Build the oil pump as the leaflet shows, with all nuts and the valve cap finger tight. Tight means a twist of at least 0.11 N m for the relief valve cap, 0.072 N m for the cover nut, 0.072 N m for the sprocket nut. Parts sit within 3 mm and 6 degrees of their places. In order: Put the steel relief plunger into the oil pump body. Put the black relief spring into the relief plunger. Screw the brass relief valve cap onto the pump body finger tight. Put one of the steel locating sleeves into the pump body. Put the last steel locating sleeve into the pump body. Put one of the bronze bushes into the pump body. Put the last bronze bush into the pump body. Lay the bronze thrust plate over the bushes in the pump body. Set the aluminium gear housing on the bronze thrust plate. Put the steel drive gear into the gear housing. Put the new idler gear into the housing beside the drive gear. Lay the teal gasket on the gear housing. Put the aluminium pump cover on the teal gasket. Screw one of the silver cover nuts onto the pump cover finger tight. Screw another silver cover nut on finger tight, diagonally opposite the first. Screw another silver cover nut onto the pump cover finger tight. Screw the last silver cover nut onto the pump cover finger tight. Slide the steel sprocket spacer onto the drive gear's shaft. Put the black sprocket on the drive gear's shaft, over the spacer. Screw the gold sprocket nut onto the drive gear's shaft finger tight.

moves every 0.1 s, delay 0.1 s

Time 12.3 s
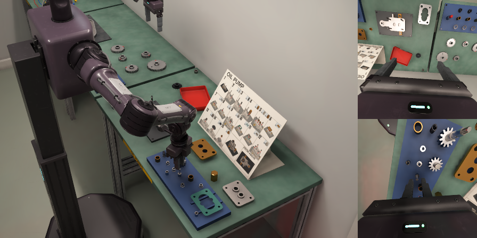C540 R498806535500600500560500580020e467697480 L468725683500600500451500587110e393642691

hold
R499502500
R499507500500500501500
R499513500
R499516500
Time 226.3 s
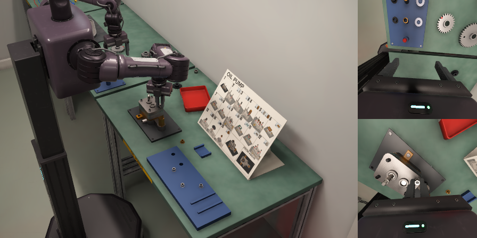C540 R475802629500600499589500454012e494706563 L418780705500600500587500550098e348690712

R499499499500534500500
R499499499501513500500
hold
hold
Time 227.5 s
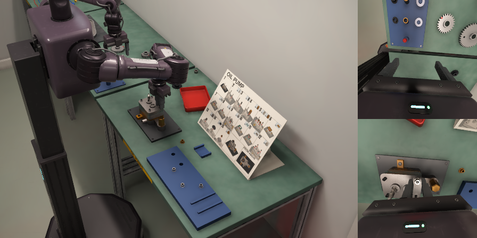C540 R475801629500600499564500423021e493708562 L418780705500600500587500550098e348690712

R501489492500496500500e504488496
R502487484500491500500e507479490
R506489474500485500500e508481481
R509494462500479500500e508486470
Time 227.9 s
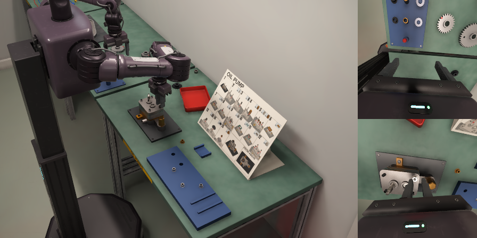C540 R476797626500600499569500428021e495703560 L418780705500600500587500550098e348690712

R510500454500475500500e507490461
R511504450500472500500e505491455
R512506448500471501503e502490453
R512506448500470501500
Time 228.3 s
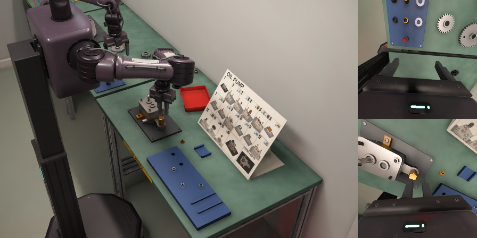C540 R480797607500600500591499458021e498698543 L418780705500600500587500550098e348689712

R512506449500470500500
R511506448500470500500
R512506447500470500500
R512506447500470500500e483493454
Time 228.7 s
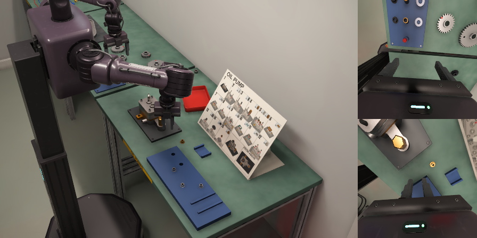C540 R486800585500600500600500502024e495695520 L418780705500600500587500550098e348690712

R512506448500470500500e479496456
R512507449500470500500e475501455
R512507448500470500503e471503457
R512506448500469499500e467504459
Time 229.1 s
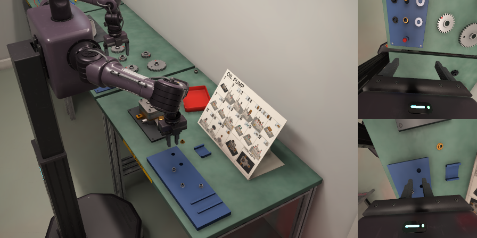C540 R492803559499600500586501551024e482694494 L418780704500600500587500550098e348689712

R512506449500469499500
R512506448500470500500
R511507451500472500503
R509509456500474500500
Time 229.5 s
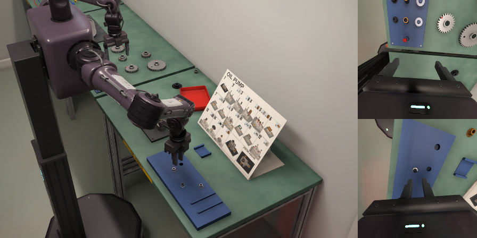C540 R497806536500600500554500584027e467694481 L418780704500600500587500550098e348690712

R508511465500478500500
R506511475500485499500
R503510485499491499500
R500508494
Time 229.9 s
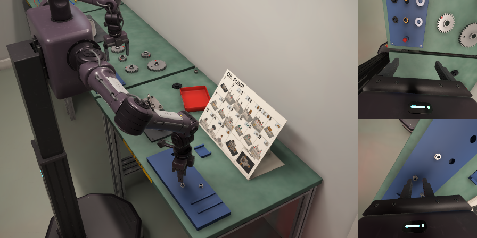C540 R501811522500600500528500596027e464694478 L418780704500600500587500550098e348690712

R499505499500499500500
hold
hold
hold
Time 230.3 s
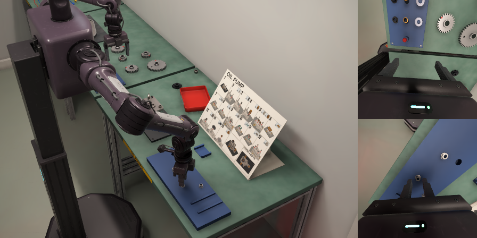C540 R501813521500600500526500597027e464694478 L418780704500600500587500550098e348690712

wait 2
R499499501
hold
R499499501
hold
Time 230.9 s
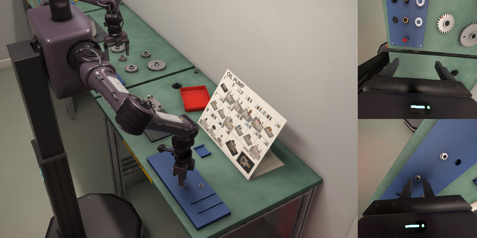C540 R501813521500600500526500597027e464694479 L418780704500600500587500550098e348690712

hold
R499502500
R499505500
R499508500
R499510500
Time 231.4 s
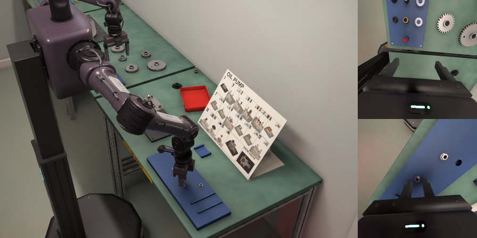C540 R501815522500600500526500597027e466695480 L418780704500600500587500550098e348690712

R499509500
R499506500
R499503500
hold
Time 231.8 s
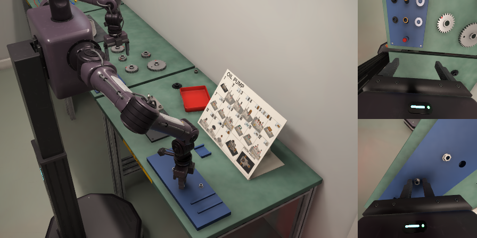C540 R501819522500600500526500597027e468695481 L418780704500600500587500550098e348690712

hold
R499499499500500499473
hold
hold
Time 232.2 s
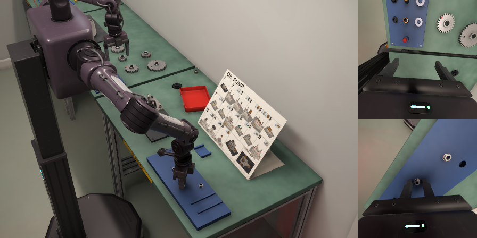C540 R501819522500600500526500597027e468695481 L418780704500600500587500550098e348690712

hold
hold
hold
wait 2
R498495501
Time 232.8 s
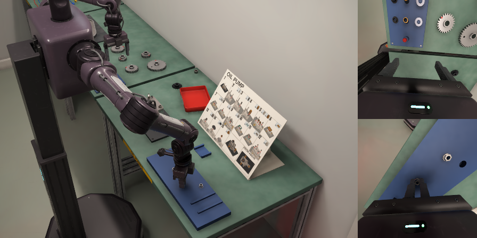C540 R501819522500600500526500597012e468695481 L418780704500600500587500550098e348690712

R497489503500498500500
R495484509500492500500
R492482517500485500500
R487482528500477500500
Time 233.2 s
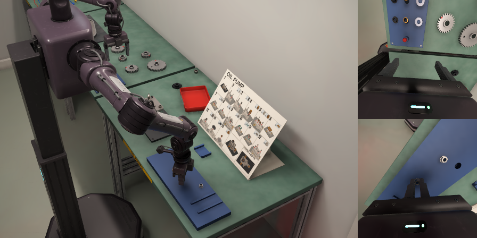C540 R500815523500600500521500598012e466695479 L418780704500600500587500550098e348690712

R483483538500470500500
R481486544500466500500
R480488547500463500500
R480490548500462500500
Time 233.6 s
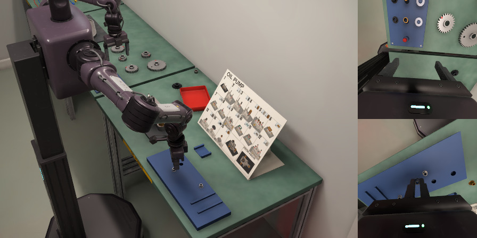C540 R493807539501600500478500597012e470695483 L418780704500600500587500550098e348690712

R480490547500462500500
R478490547500462501500e533500539
R479489547500462501500e533497545
R479489547500462500500
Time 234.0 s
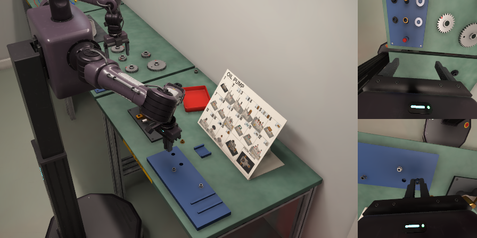C540 R485803561500600500427500568012e483696496 L418780704500600500587500550098e348689712

R479490547500462500500
R479490547500463500500
R480489547501463500500
R480489547501462500500e511495558
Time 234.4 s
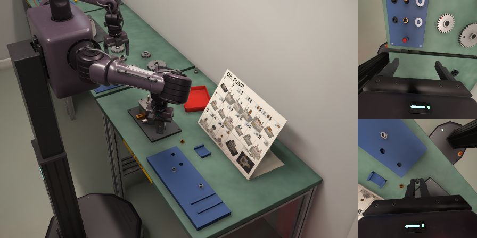C540 R475798585500600500400500509012e497696525 L418780705500600500587500550098e348689712

R479489547500462500500e507494560
R480490546500462500500e501493559
R480490546500462500500
R480489547501462500500
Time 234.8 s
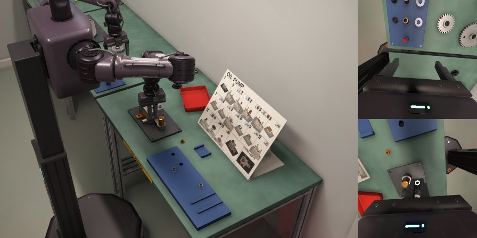C540 R467794604500600500409500458012e498693545 L418780705500600500587500550098e348690712

R480490546501463500500
R480492545501463500500
R480496544500464500500
R483503539500468500500
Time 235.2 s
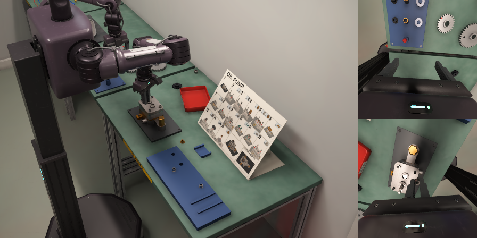C540 R457790628500600500454500411012e491689574 L418780705500600500587500550098e348690712

R486509531501473500500
R491513521501481500500
R495514512501489500500
R497511504501495500500
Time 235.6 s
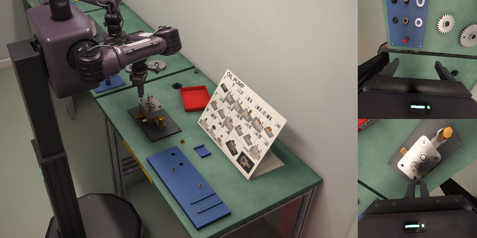C540 R452795641500600500488500401012e485691585 L418780705500600500587500550098e348690712

R499506500
R500503498
hold
hold
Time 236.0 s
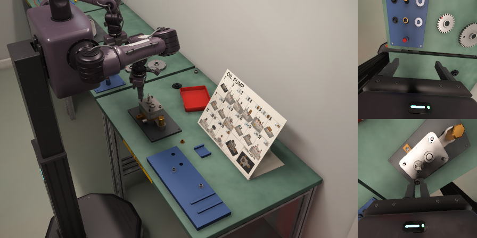C540 R452797641500600501491501400012e484692585 L418780705500600500587500550098e348690712

hold
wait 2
R500499497
hold
hold
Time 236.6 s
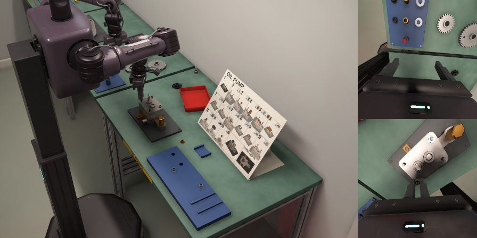C540 R452797641500600500491501400012e485692585 L418780705500600500587500550098e348690712

hold
R500500499499500500500
hold
R500502499
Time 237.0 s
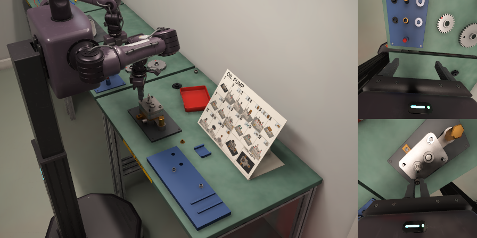C540 R452798641500600499491500400012e484692585 L418780705500600500587500550098e348690712

R500504499
R500505499
R500505499
R500505498
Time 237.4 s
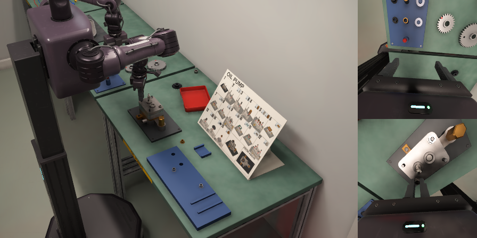C540 R452800641500600499491499400012e484693586 L418780705500600500587500550098e348690712

R500504499
R500502499
R500499499
hold
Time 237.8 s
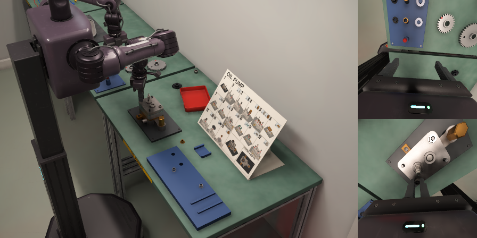C540 R452800641500600500491500400012e484694586 L418780705500600500587500550098e348690712

hold
hold
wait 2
R500500499500525500500
R500500499500550500500
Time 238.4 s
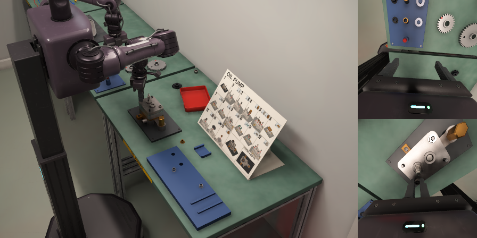C540 R452800641500600499486499401012e484694586 L418780705500600500587500550098e348690712

R500500499500558500500
R500500498500558500500
R500500498500558499500
R500500498500558499500e499509499
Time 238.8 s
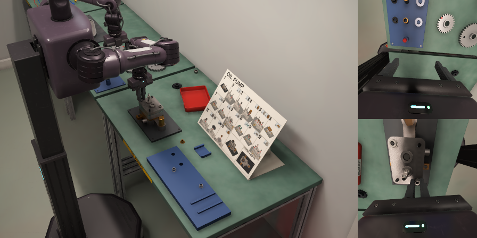C540 R452801641500600500415500448012e485702583 L418780705500600500587500550098e348690712

R500500498500559500500e499504500
R500500498500559500500e499501501
R500500498500558499500e499499502
R500500498500558499500e499500502
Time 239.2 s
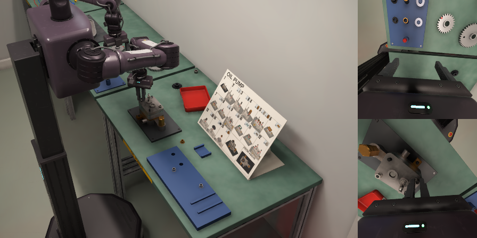C540 R452801641500600500406500535012e485705581 L418780705500600500587500550098e348689712

R500500499500558500500e498498504
R499500499500558500500e498500503
R499500499500558499500e498502502
R499500499500559500500e498501503
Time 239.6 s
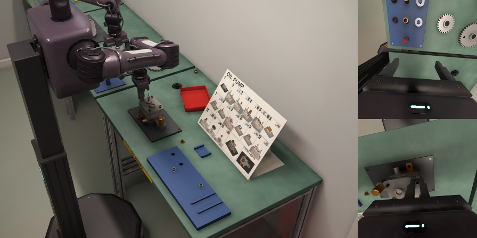C540 R452801641500600500479500598012e485704582 L418780705500600500587500550098e348689712

R499500499500559500500e499502501
R500500499500558500500e499499502
R500500499500558500500e498501503
R500500499500558499500e498503502
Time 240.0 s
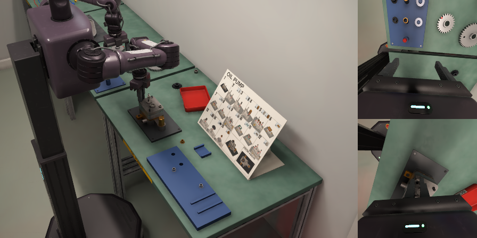C540 R452801641500600500563500577012e485704582 L418780705500600500587500550098e348690712

R500500499500558500500e498501503
R500500499500559500500e498501503
R500500499500559500500e499499502
R500500499500557500500e499502501
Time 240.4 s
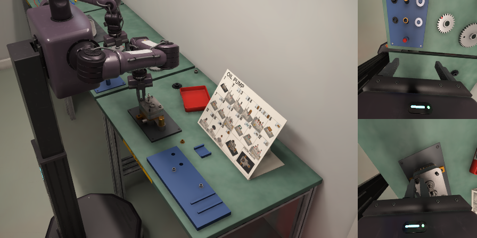C540 R452801641500600500600500498012e485704582 L418780705500600500587500550098e348690712

R500500499500551500500
R500500499500542500510
R500500499500524500509
hold
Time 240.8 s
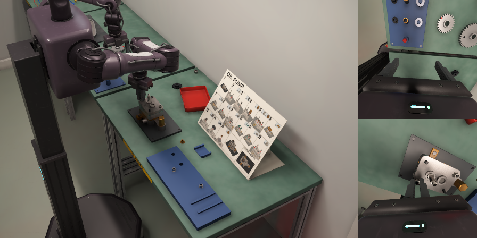C540 R452801641500600499582500443012e485708581 L418780705500600500587500550098e348690712

hold
R500500499500500500500
hold
R499499498500496500500
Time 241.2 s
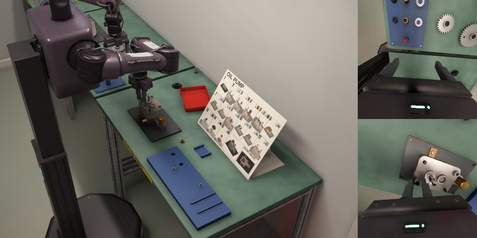C540 R452801641500600499580500441021e485709580 L418780705500600500587500550098e348690712

R499499498500475500500
R499499498501453500500e500484506
R499499498500443500500
R500499499500442500500
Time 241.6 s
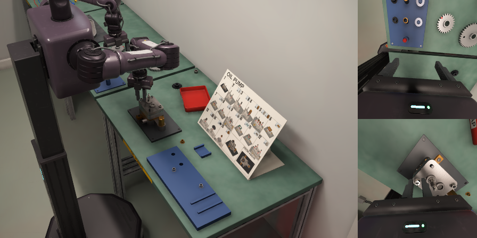C540 R452801641500600500599500485021e485705581 L418780705500600500587500550098e348690712

R500499499500442500500
R500499498500442500500e496481509
R499499498500442501500
R499499498501442501500e496479510
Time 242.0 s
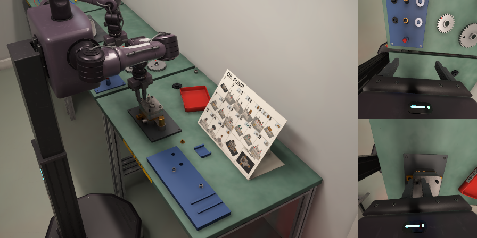C540 R452801641500600499565501576021e484695586 L418780705500600500587500550098e348689712

R499499498501441500500
R500499499500442500500
R500499499500442500500
R500499499500442500500e490480510
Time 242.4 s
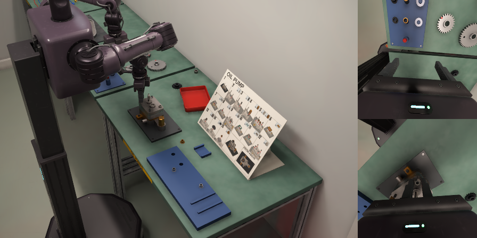C540 R452801641500600499481501598021e481686589 L418780705500600500587500550098e348690712

R500499498500442501500e494488506
R500499498500442501500e498497502
R500500499501442500500e499500501
R499500499501442500500e498499502
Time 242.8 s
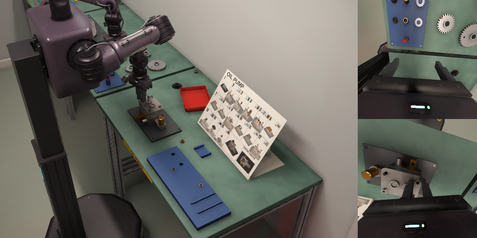C540 R452801641500600499417500556021e479683591 L418780705500600500587500550098e348689712

R499499498500442500500e498499502
R499499498500442500500e500501500
R499499499500442501500e502505499
R500499499500442501500e500500500
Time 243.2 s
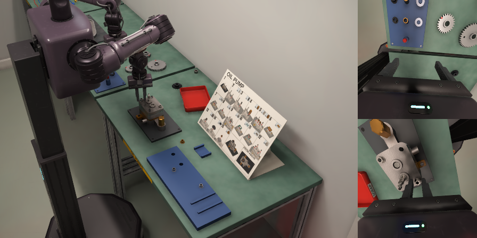C540 R452801641500600499404500471021e479682591 L418780705500600500587500550098e348690712

R500500498500441500500e498499502
R499500498500443500500e501504500
R499499499500450501500e503506498
R500500499500460500479
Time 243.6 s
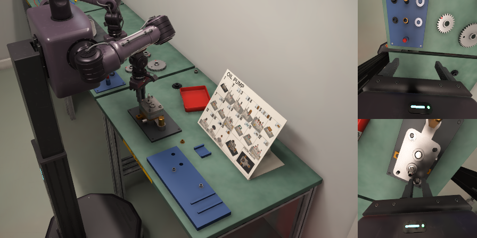C540 R452801641500600499469499405021e480684591 L418780705500600500587500550098e348689712

R500500499500477500500
hold
R500499498
R500499498501500500500
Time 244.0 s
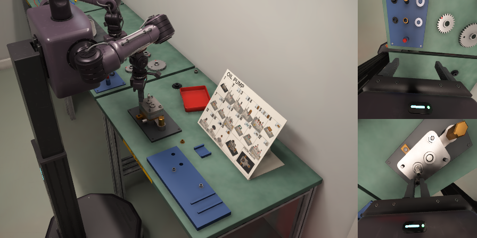C540 R452801641500600499489499401012e479682592 L418780705500600500587500550098e348689712

hold
hold
hold
R500499499500525500500
R499499499500550500500
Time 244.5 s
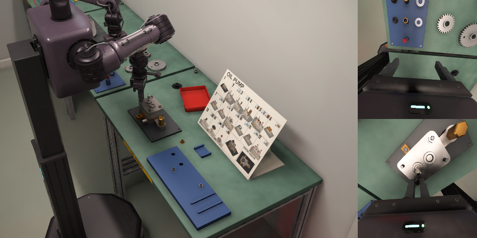C540 R452801641500600499484499401012e480684590 L418780705500600500587500550098e348689712

R500499499500558499500
R500499499500558499500
R500499499500558500500
R500499499500558500500
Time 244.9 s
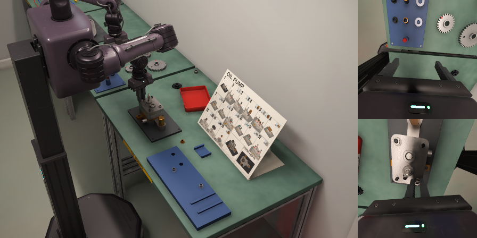C540 R452801641500600499414499450012e484693586 L418780705500600500587500550098e348689712

R500499499500558499500
R500499499500558499500
R500499499500559499500
R500499499500558499500
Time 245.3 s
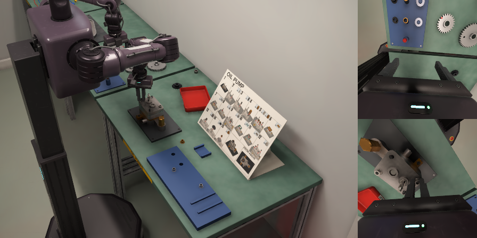C540 R452801641500600499407500536012e485702583 L418780705500600500587500550098e348689712

R500499499500558500500e500507498
R500499499500558499500e499502501
R500499499500558499500e499499502
R500499499500558499500e499501501
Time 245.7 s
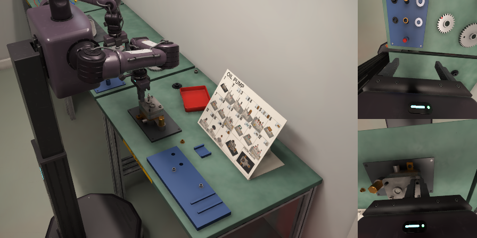C540 R452801641500600499470501595012e485705582 L418780705500600500587500550098e348690712

R500499499500559499500e499501501
R500499499500559500500e499498502
R500499499500558500500e499500502
R500499499500558499500e499499502
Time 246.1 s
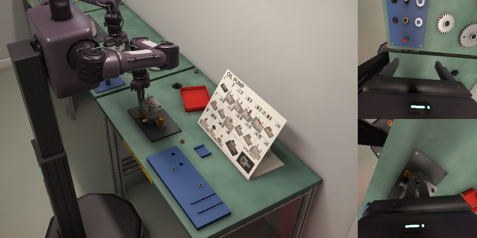C540 R452801641500600499556501583012e485705581 L418780705500600500587500550098e348690712

R500499499500558499500e499501501
R500499499500558500500e499499502
R500499499500558500500e499499502
R500499499500556499500e499501501
